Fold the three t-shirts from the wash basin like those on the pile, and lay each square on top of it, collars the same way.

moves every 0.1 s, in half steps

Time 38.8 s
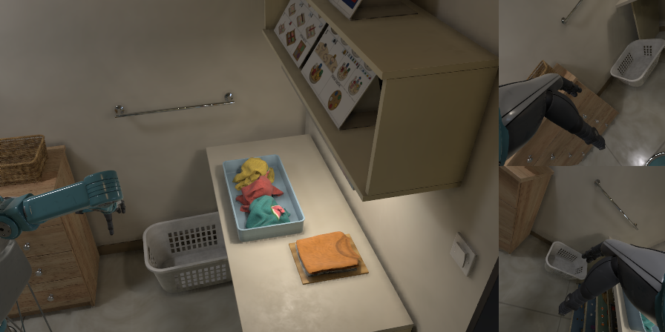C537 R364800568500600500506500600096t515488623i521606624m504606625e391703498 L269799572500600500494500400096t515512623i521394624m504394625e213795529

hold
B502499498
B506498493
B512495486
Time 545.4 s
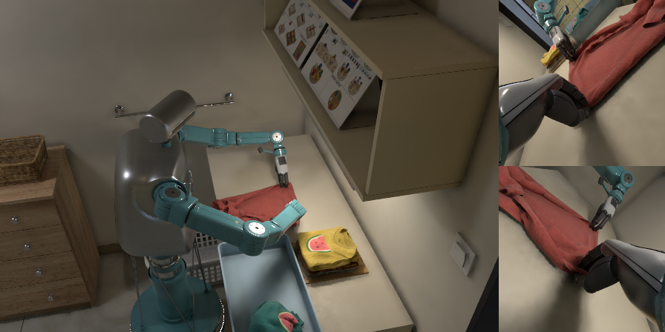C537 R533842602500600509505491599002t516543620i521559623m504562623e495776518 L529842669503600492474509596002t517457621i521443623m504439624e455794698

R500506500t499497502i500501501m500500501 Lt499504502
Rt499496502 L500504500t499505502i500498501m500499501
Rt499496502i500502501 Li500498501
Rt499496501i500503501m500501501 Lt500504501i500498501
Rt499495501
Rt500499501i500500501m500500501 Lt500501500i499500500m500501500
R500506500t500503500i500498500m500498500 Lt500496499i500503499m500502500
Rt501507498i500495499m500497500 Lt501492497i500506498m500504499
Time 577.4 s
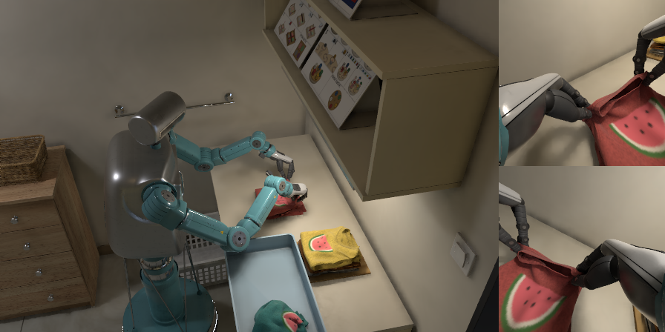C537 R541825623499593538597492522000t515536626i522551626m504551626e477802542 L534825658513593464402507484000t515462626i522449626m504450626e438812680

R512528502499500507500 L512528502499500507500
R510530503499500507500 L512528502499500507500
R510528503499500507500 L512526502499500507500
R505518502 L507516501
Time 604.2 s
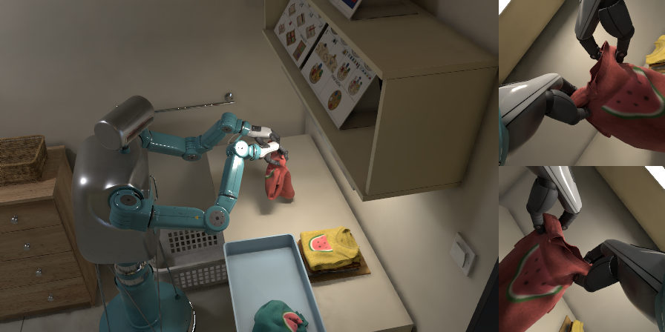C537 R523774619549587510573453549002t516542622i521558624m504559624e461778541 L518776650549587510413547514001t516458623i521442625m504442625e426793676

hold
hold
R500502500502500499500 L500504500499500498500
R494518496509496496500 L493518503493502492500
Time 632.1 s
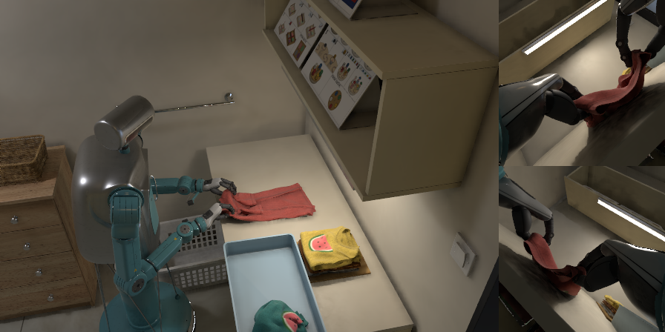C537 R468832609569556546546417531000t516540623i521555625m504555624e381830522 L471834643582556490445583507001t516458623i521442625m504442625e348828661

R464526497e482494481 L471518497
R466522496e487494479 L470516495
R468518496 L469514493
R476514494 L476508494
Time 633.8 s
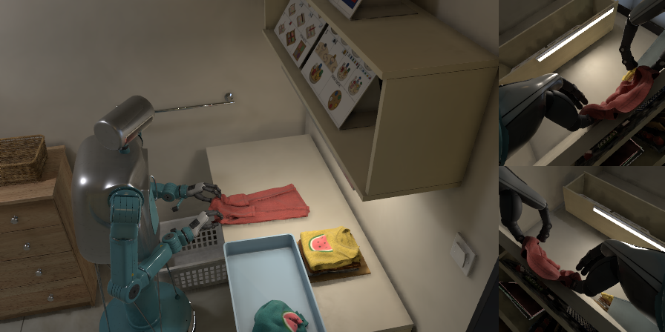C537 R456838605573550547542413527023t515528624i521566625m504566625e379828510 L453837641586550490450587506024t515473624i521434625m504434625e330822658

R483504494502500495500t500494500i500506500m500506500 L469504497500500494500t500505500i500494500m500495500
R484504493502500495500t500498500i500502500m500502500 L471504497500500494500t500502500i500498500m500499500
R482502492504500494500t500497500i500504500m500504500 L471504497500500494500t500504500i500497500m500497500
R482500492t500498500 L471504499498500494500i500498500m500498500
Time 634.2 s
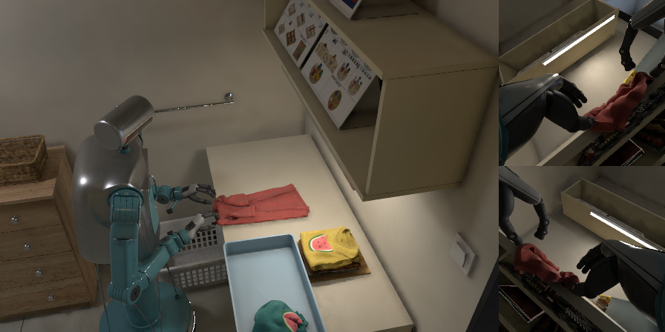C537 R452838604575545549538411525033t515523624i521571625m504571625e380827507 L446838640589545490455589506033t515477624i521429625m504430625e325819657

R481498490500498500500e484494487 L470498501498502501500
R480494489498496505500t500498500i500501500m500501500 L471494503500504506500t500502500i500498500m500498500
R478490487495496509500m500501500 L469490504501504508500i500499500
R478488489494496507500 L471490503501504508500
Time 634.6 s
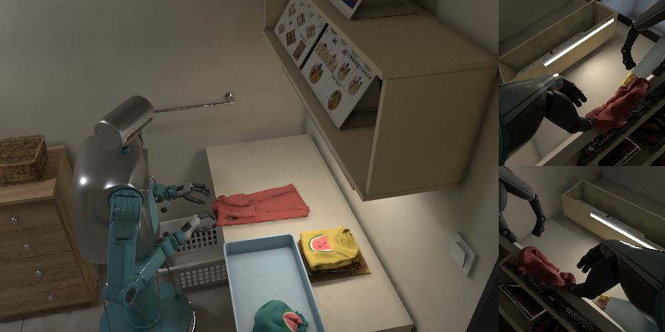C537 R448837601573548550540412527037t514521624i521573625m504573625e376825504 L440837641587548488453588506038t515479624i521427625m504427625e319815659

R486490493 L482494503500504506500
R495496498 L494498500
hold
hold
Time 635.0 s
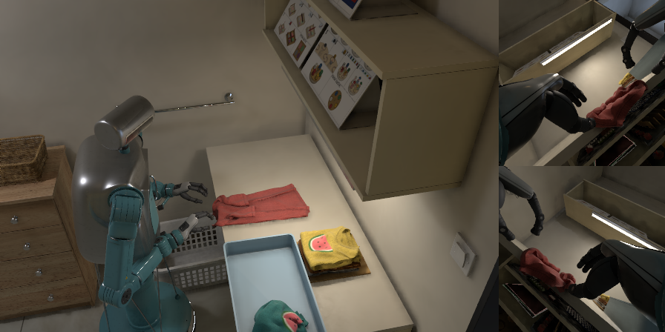C537 R446836601571549550540413528037t514521624i521573625m504573625e374824503 L437836641585550487450587507038t515480624i521427625m504427625e317812661

hold
R507488497495494509500 L503486503503506507500
R513474495489488515500t501500500m500499500 L509470505506512515500t500499500i500501500m500501500
R510466494489484515500e471494503 L509466507504514516500
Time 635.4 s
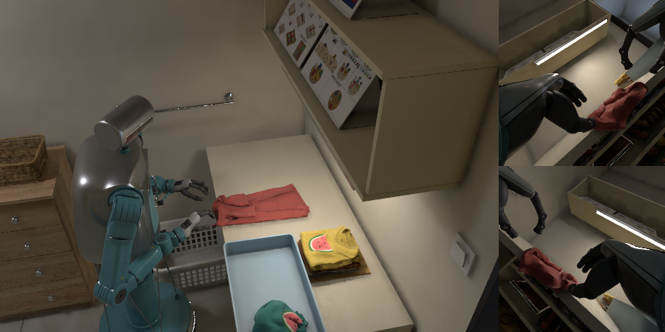C537 R447834600566555550544417533037t515521624i521573625m504573625e370823504 L438833641582555484446584511038t515480624i521427625m504427625e318811666

R509464494491486510500 L509470507503514514500
R511466496493486509500t500501500 L510472504504514516500
R514468498490484513500 L513470506505514517500
R520472501486482514500 L518470508505516517500t500499500
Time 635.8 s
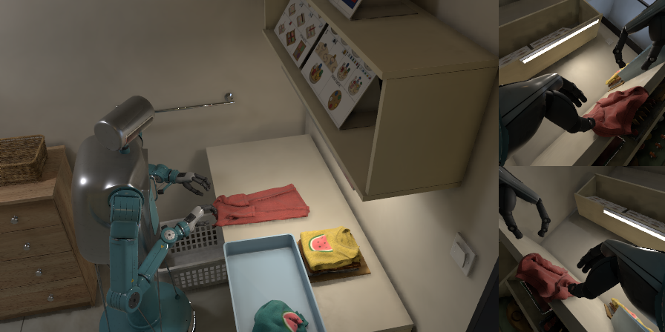C537 R449827599556563553546422543036t515521624i521573625m504572625e383822496 L440827642573564478439577519036t515479624i521428625m504428625e322809681

R530476505481478516500t500505500i500497500m500498500 L529476508509522518500
R540480508478474515500t500501500i500501500m500499500 L538480508513528521500i500501500m500501500
R547486509477472513500i500499500 L545484510513528521500
R547488509479474513500 L546484512513528521500t500499500
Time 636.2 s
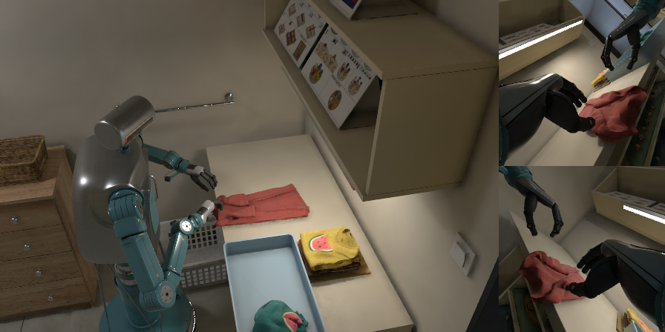C537 R457823601539577550543437564034t515523624i521572625m504571625e414814490 L448823644557577471433564539035t515478624i521428625m504428625e341802704

R545486510482476514500 L544488513514526518500
R543486511482476514500i500499500m500499500 L540488514514524518500i500501500m500501500
R541488510481478512500 L538490513511522517500
R539488510483478511500 L538488513511520517500e576444528
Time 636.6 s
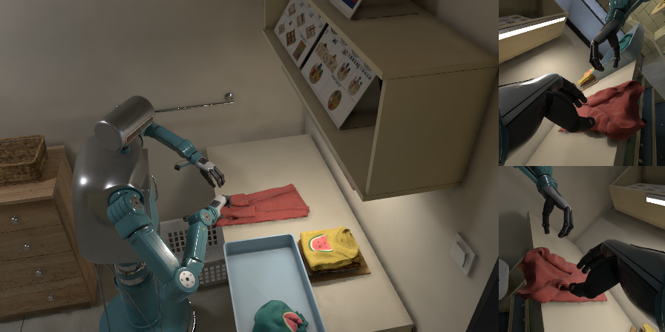C537 R465821603524586544536450578033t515523624i521571625m504571625e435800490 L455822646541586471434550555033t515478624i521429625m504429625e363786719

R539488512483478511500t500501500 L542488513511522517500t500499500
R545490514482476514500t500505499i500497499m500499499 L547488509512526519500
R550492517481476512500t500501500i500499500m500500501 L552488505512526519500
R555494519481478507500m500500501 L555492504512526513500
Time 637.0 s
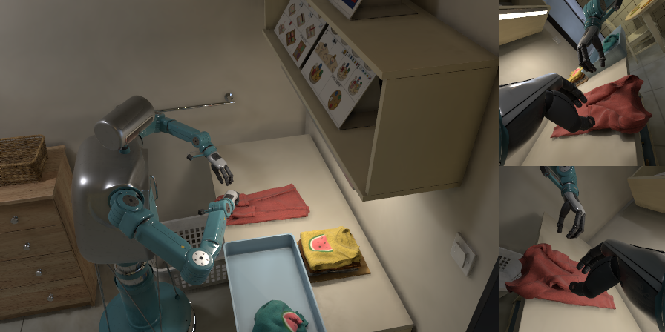C537 R475820605511593535526463589030t515525624i521570625m504570625e449783495 L465820649524593473439536571032t515477624i521430625m504429625e378782720

R556498521484480504500m500500501 L557498503512524508500
R557504524486480502500 L560504504514522507500
R560506525486482502500m500500499 L560508504514520507500
R561506527486482502500 L561510506514520507500
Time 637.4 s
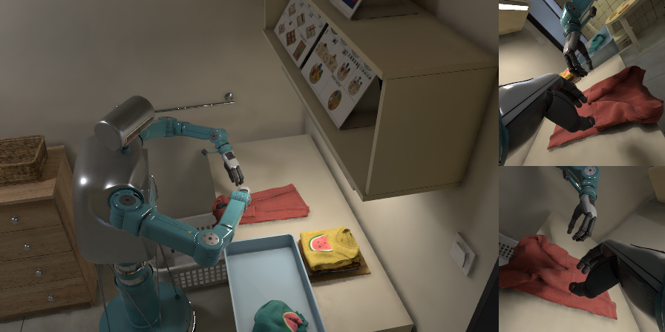C537 R485821609505596527515473595031t515524624i521570625m504570626e458774506 L475821650516596478448527581032t515477624i521430625m504429625e394786714

R561508527486480502500 L561510506514520507500t500498500i500501500m500501500
R561510527486480502500 L562508503514520507500t500494499i500504499m500502499
R562510527485482500500 L559508502513518506500t500499500i500501500m500501500
R562512527485482500500 L559510502515518505500t500501500
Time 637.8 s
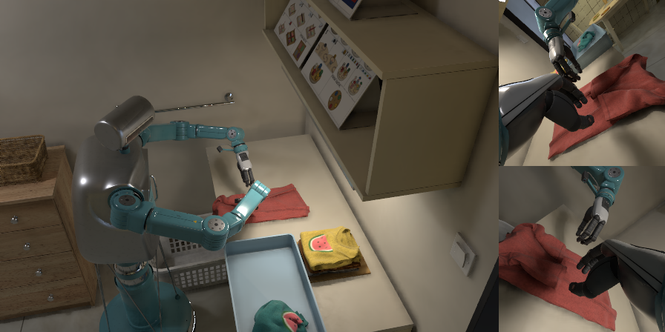C537 R498823615501599517502483599031t515524624i521570625m504570625e462774523 L487823651508599485460517590027t515473624i521432625m504431625e410785704

R555510525485482500500t500501500 L555510504513518506500
R545508521487486501500t500505499i500497500m500499500 L546508503511516506500
R539506517489490500500t500501500i501500500m500501500 L536506503510512504500
R536508514491490499500t500499500i500499500m500499500 L532504504510510503500
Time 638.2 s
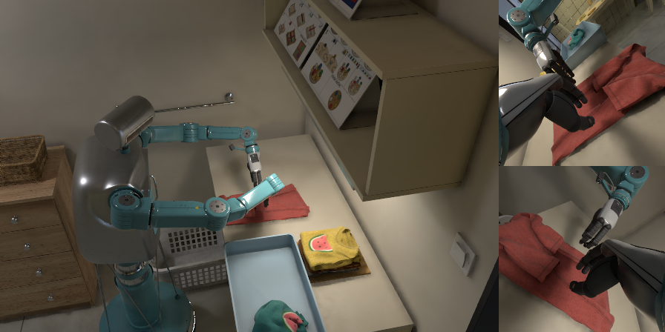C537 R509825619498600507489493599028t515526624i521569625m504570625e462772544 L498825652502600494471507596030t515476624i521431625m504431625e423782693

R523504510i500501500 L523502504507508501500
R510504504497498499500
hold
R502500499
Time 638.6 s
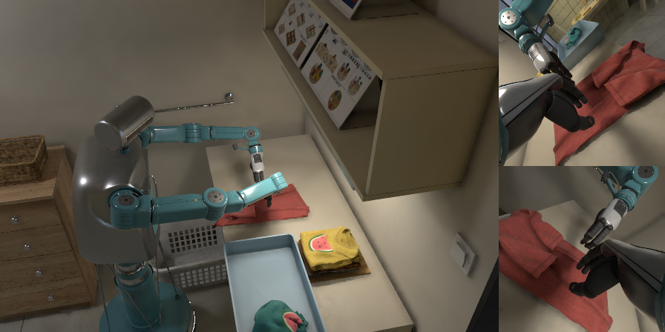C537 R511825620498600506487494599030t515524624i521569625m504569625e460770555 L500825652502600496474505596030t515476624i521431625m504431625e427780689

hold
hold
hold
hold
B506500500
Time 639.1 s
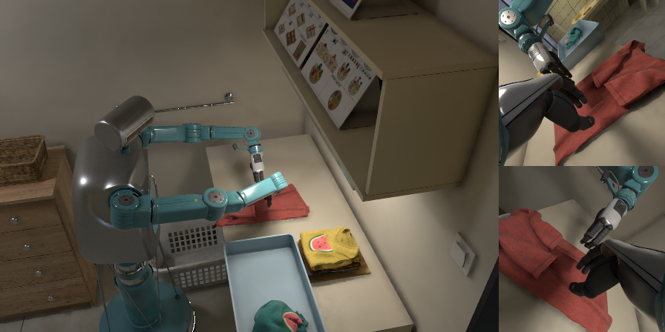C537 R511825620499600506487494599030t515524624i521569625m504569625e460770554 L500825652502600496474505596030t515476624i521431625m504431625e427780689

B519500500
B535500501
B547501501
B553501501
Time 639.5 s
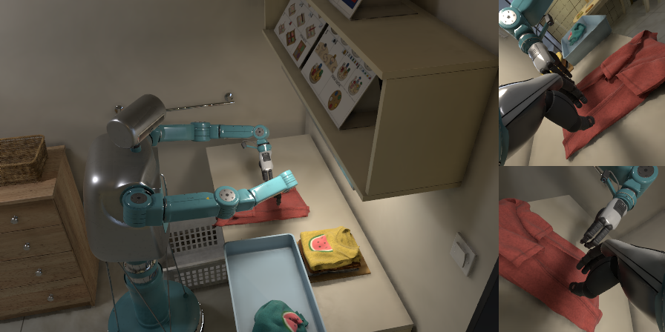C537 R524825623499600506487494599030t515524624i521569625m504569625e474770557 L513825655502600496474505596030t515476624i521431625m504431625e439780692

B552501501
B545500501
B533500500
B517500500
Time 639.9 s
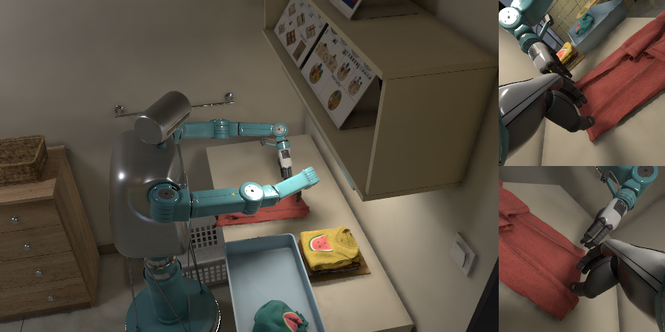C537 R544826628498600505487494599030t515524624i521569625m504569625e493770561 L533826659501600496474505596030t515476624i521431625m504431625e459780696

R496496500
hold
hold
hold
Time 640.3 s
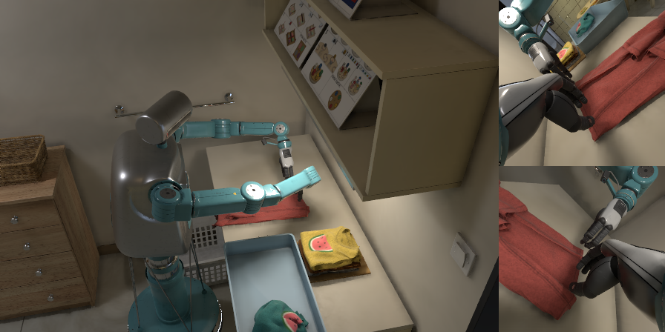C537 R544825628499600506487494599030t515524624i521569625m504569625e494770562 L533825659502600496474505596030t515476624i521431625m504431625e460780696

hold
hold
hold
R500504500 L500504500
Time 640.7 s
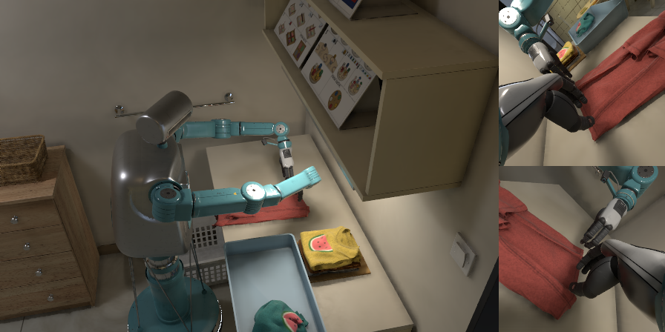C537 R544825628499600506487494599030t515524624i521569625m504569625e494770561 L533825660502600496474505596030t515476624i521431625m504431625e460780696

R499508498 L501508497
R499510498 L500510496
R501510497497500499500 L500510496
R502512499 L501512497503498501500
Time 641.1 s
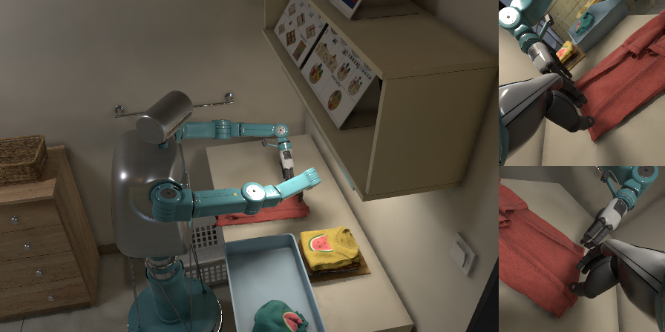C537 R544827627499600505487494599030t515524624i521569625m504569625e494771562 L533827659502600496474505596030t515476624i521431625m504431625e460780696

R500512500 L501512497
R500512500 L501512497
R502512499 L501512497
R502512499 L501512497
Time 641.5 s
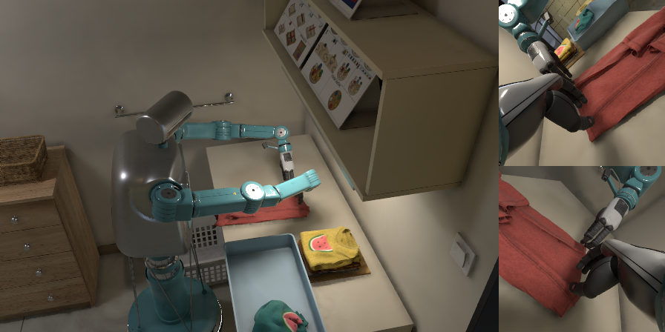C537 R545829627499600504487495599030t515524624i521569625m504569625e493771564 L534829658501600497473503596030t515476624i521431625m504431625e460781695

R502510499498500501500 L501512497
R500510500497500499500 L503510497
R500508500 L503510497502498499500
R501510497 L503510497
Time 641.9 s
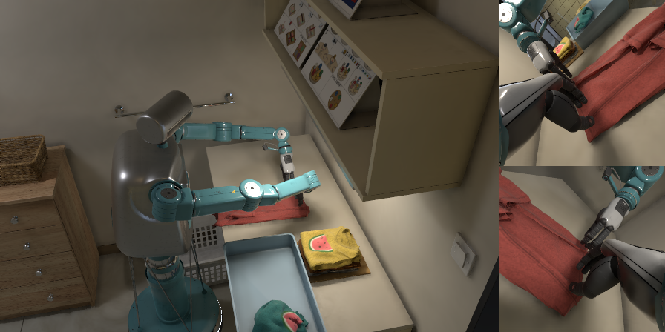C537 R545831627499600503487497599030t515524624i521569625m504569625e492772567 L534832658501600497473503596030t515476624i521431625m504431625e460782694

R501510497e485492536 L501512497
R500510500 L499512498501500502500
R499510498497500499500 L499512498
R501510497 L501512497
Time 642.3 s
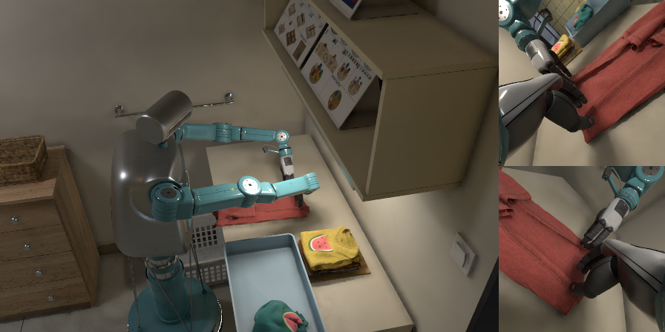C537 R545834627500600503487497599030t515524624i521569625m504569625e490771571 L534834657500600498472502596030t515476624i521431625m504431625e461783692

L500512496502498499500
L500508496
hold
hold
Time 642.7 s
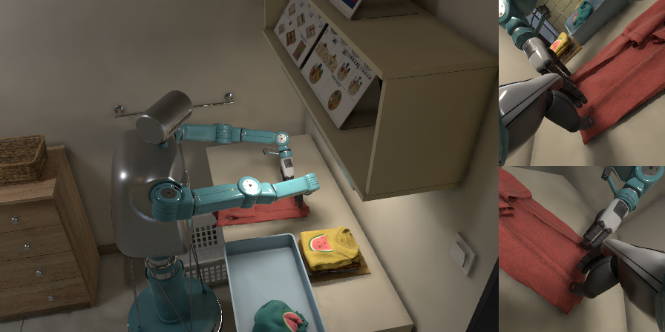C537 R545834627500600502487498599030t515524624i521569625m504569625e490772571 L534836657501600499471501596030t515476624i521431625m504431625e461783692

L500500500
hold
R502500499500502500500
R504502499498508501500e518516454 L500502500
R501506497498516501500 L502504499
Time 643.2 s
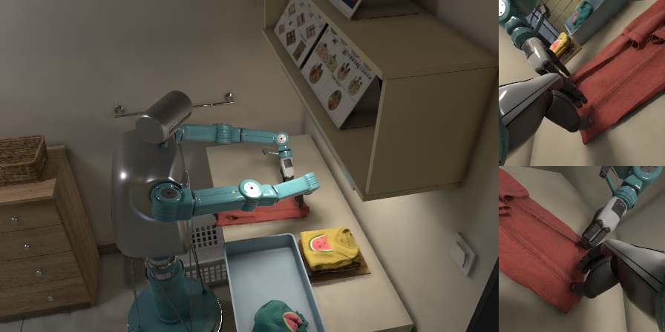C537 R545834627500600502489498599030t515524624i521569625m504569625e491773568 L534836657501600499471501596030t515476624i521431625m504431625e461784692

R496510495498520501500 L504506499501500502500
R495508498500522500500 L504504499
R495508498500526500500 L502508499
R497510497498528501500 L502510499502500499500
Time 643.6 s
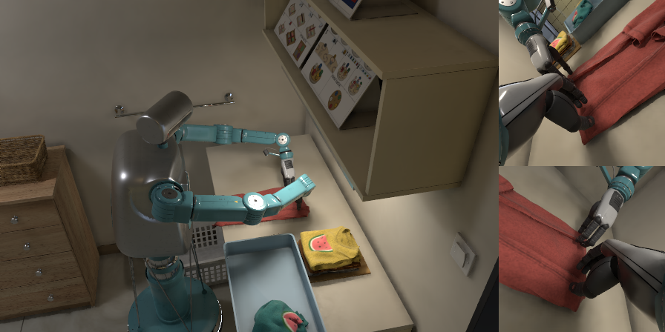C537 R544836626500600501506499600030t515524624i521569625m504569625e495776554 L535837657500600499471501596030t515476624i521431625m504431625e461784691

R498510494498528501500 L502510499
R499510496500520500500 L500510500
R499512498501510502500 L500510500501498502500
R498514501501504502500e500498500 L500510500
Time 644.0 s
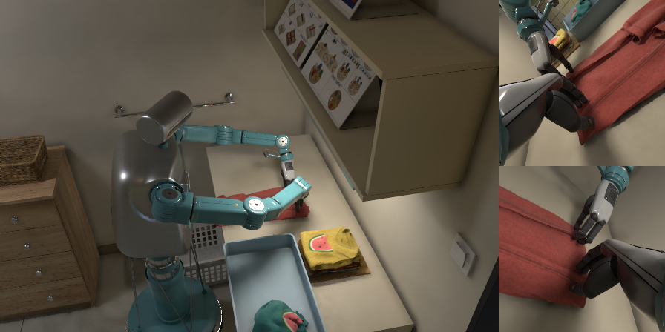C537 R544839625499600500521500598030t515524624i521569625m504569625e495777549 L535840656500600500470500595030t515476624i521431625m504431625e462784690

R498512501500504500500 L500508500500500500500
R500506500 L497506499
L499502498
hold
hold
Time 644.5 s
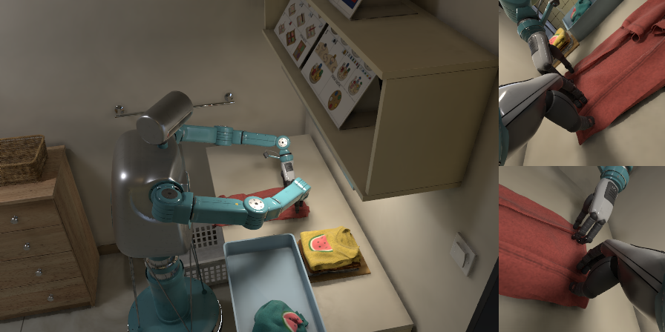C537 R544840625500600500522500598030t515524624i521569625m504569625e495777549 L535841656500600500471500596030t515476624i521431625m504431625e462785689

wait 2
R500502500 L500502500
R500506500 L501504502
hold
L500502500
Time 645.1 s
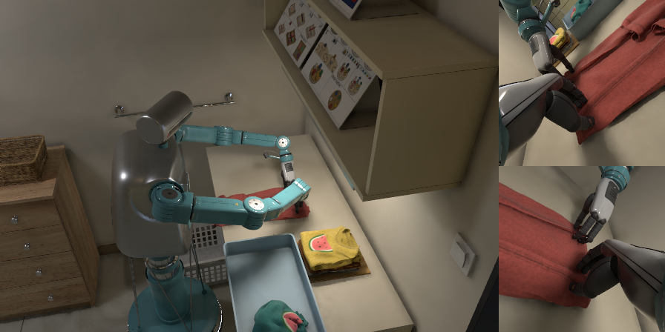C537 R544841625500600500522500598030t515524624i521569625m504569625e495777549 L535841656500600500471500596030t515476624i521431625m504431625e462785689

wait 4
Rt500502500i500498500m500498500 Lt500498500i500502500m500503500
Rt500503500m500499500 Lt500497500m500501500
Rt501509498i500495499m500498499 Lt501491498i500506499m500503499
Rt501515497i500491498m500496499 Lt501485496i500509497m500505498
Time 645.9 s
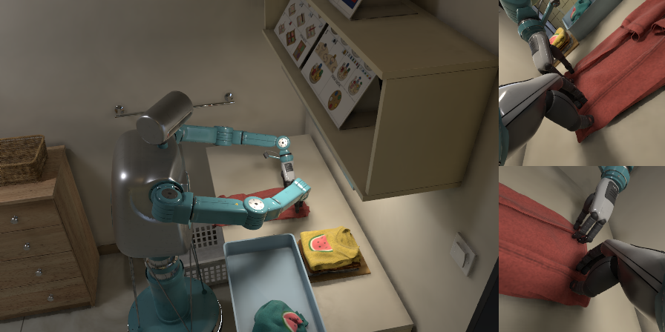C537 R544841625500600500522500598022t515529623i521566625m504568624e495777549 L535841656500600500471500596022t515471623i521435625m504433625e462785689

Rt501514496i500491498m500495499 Lt501485496i500509497
Lm500504499
Rt500506498i500496499m500496499 Li500503500m500503500
Li500503500
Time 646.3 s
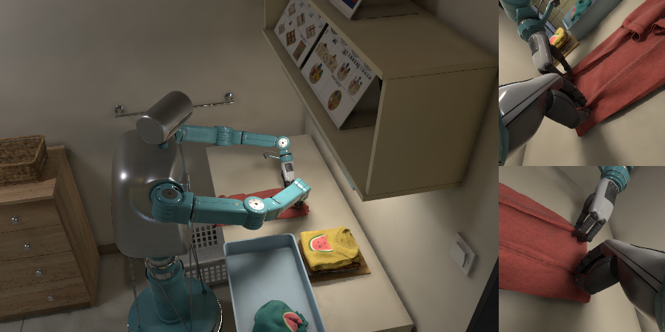C537 R544841625500600500522500598004t516541620i521558623m504562623e495777549 L535841656500600500471500596005t516460621i521441623m504438624e462785689

Rt500503500i500497500m500497500 Lt500497500i500504500m500503500
Lt500496499i499504499
Rt500503500i499497499m500498500 Lt500495499i499505499m500503499
Rt500504499i499496499m500497500 Lt500494499m500503500
Ri500495499 Li500505499
Rt501505499m500497500 Li500506498m500503499
Lt500493498i500507498m500504499
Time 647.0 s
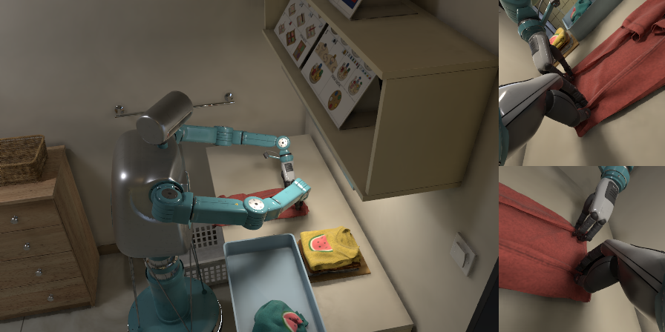C537 R544841625500600500522500598000t516542621i521557624m504558624e495777549 L535841656500600500471500596003t516459622i521442624m504441624e462785689

Rt501506498i499494498m500497499
Rt500506498
Ri499493498 Lt501492497i500508498m500504499
hold
Rt501507498
Rm500498500 Lt500491497
Li499508497
Rt501508497i500492497m500497499 Lt500490497m501504499
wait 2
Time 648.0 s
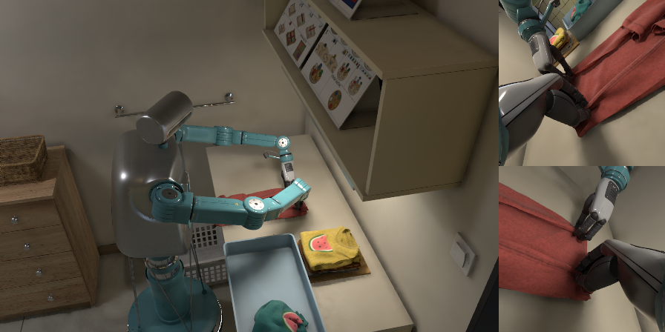C537 R544841625500600500522500598000t516543622i521557625m504555624e495777549 L535841656500600500471500596002t516460623i520443625m505443625e462785689

Li500509497
Lt500489496
R500498500502500499500 L500498500497500499500m500504498
R500492500510498498500 L502492499490500497500
R500488500516496496500 L504488499485500495500
